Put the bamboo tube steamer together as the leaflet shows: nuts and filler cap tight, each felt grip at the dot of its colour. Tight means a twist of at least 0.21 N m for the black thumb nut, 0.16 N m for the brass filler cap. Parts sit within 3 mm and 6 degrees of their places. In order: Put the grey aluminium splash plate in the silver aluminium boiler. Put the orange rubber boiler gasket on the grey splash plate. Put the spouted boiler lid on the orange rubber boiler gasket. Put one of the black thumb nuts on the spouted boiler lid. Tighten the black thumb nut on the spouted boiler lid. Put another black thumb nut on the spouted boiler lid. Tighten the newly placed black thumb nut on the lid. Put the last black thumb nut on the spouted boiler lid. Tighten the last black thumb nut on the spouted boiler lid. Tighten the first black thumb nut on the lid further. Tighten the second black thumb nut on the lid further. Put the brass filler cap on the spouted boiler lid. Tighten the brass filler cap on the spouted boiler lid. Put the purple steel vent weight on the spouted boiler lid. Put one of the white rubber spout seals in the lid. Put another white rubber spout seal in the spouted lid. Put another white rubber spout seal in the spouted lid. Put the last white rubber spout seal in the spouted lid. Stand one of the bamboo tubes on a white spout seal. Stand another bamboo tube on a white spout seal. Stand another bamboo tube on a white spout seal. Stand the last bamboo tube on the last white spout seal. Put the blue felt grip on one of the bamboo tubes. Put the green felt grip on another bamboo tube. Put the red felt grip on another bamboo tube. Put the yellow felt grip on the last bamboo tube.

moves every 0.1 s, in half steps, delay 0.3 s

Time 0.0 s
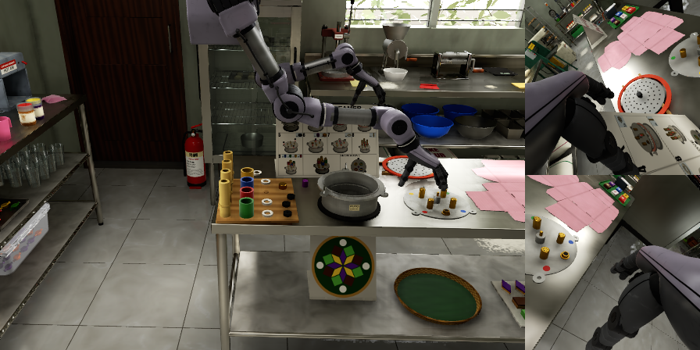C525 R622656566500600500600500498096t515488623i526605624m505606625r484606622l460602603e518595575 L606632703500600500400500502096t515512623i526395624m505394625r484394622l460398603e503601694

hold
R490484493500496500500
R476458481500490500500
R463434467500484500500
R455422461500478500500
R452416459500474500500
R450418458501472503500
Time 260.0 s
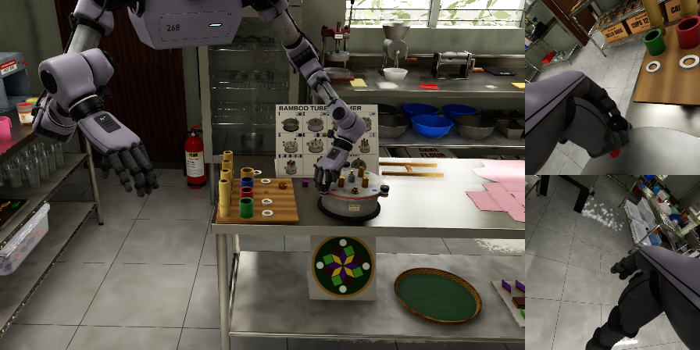C525 R433598452500600500589500455096t515488623i526605624m505606625r484606622l460602603e372591519 L552673594500600499576501565020t520472624i522435626m505439624r488459558l473461553e535580663

Lt495471488r500499499l500499499
hold
hold
Lt497483495i499511497m500507497
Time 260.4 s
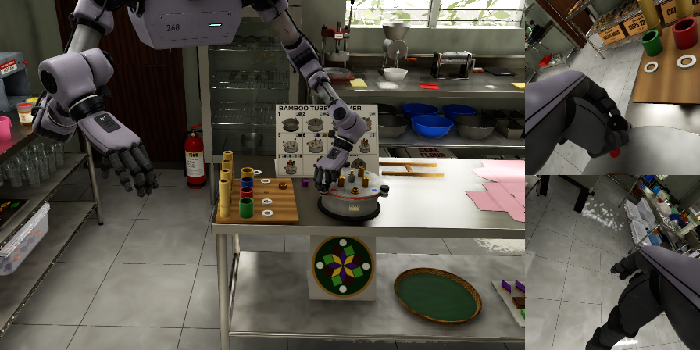C525 R433598452500600500589500455096t515488623i526605624m505606625r484606622l460602603e372591519 L552673594500600499575501566020t519472624i522435626m505438624r488458556l472460551e535579663

Lt500498500i500501500m500501500
Lt500501500i500499500m500499500r500501501
hold
L499500502t499500500i500499500m500499500
Lt499501500m500499500
Lt500504500i500496500m500496500
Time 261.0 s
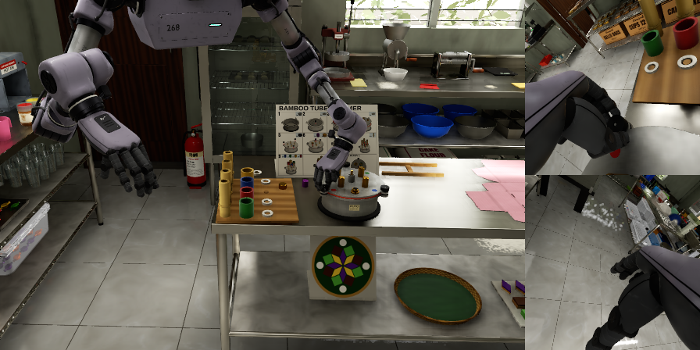C525 R433598452500600500589500455096t515488623i526605624m505606625r484606622l460602603e372591519 L552673594500600499575501566024t519474624i522434626m505437625r488458556l472460551e535579663

Lt498507500i501493500m500490500r500501504l500502504
Lt497509500i501491500m500486500r500502506l501503505
Lt497505500i501494499m500491500r500502506l501502506
Lt498502500r500501505l500501505
Lr500500504
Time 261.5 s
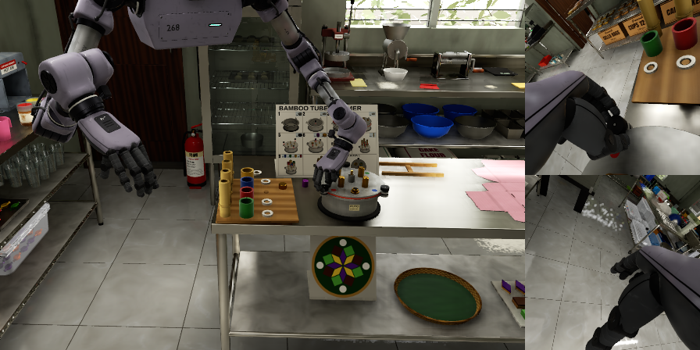C525 R433598452500600500589500455096t515488623i526605624m505606625r484606622l460602603e372591519 L552673594500600499575500566036t518479624i523428626m505430625r488459558l472461553e535579663

Lm500501500l500500502
hold
L500498500
hold
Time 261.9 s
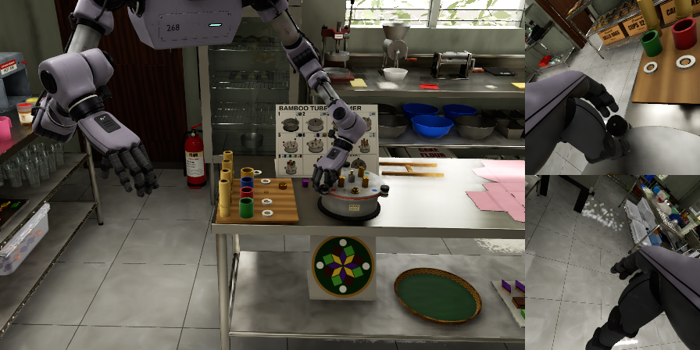C525 R433598452500600500589500455096t515488623i526605624m505606625r484606622l460602603e372591519 L552673594500600499575500566045t516483624i523424625m505423625r489460565l473462559e535579663

L500498500
L500498500
L500498500500480500500
L502500501500440500500
L501500503500408500500
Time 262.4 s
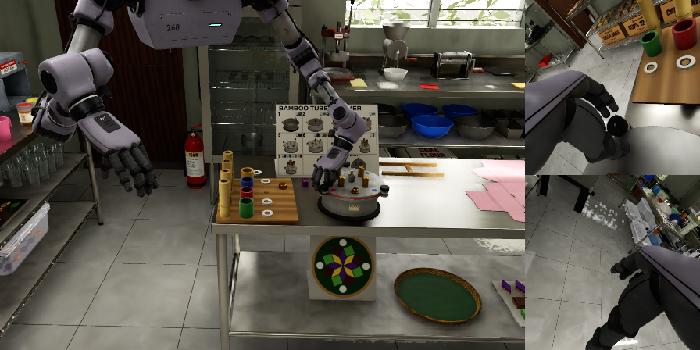C525 R433598452500600500589500455096t515488623i526605624m505606625r484606622l460602603e372591519 L552672594500600499575500566044t516483624i523424625m505424625r489460566l473462559e535579664

L499500502500398500500
L498500499498400499500
L498500499499410497500
L499498497499412497500
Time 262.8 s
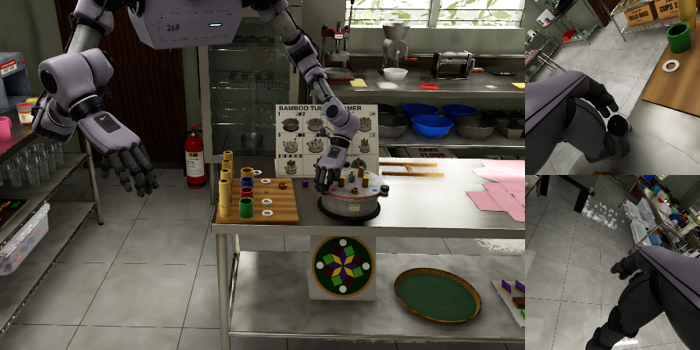C525 R434598453500600500589500455096t515488623i526605624m505606625r484606622l460602603e372591519 L552672595500600500547500588044t516483624i523424625m505424625r489460566l473462559e533575670

L497498496497414496500
L496500498499414497500
L497502501499416497500
L501502498499408497500
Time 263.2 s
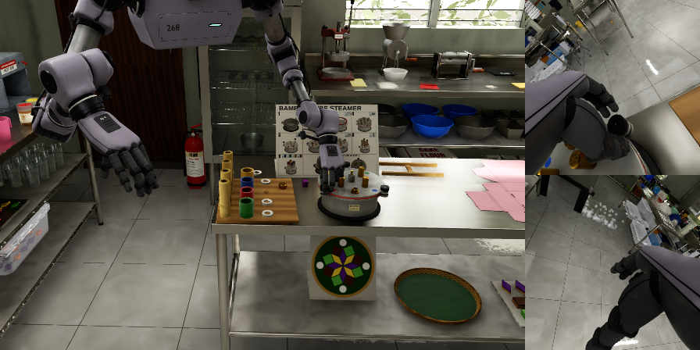C525 R433598453500600500589500455096t515488623i526605624m505606625r484606622l460602603e372591519 L552672595499600501481499598044t516483624i523424625m505424625r489460566l473462559e514578675

L499502497501402498500
L499500497501398498500
L501498498502396496500
L501484498502426496500
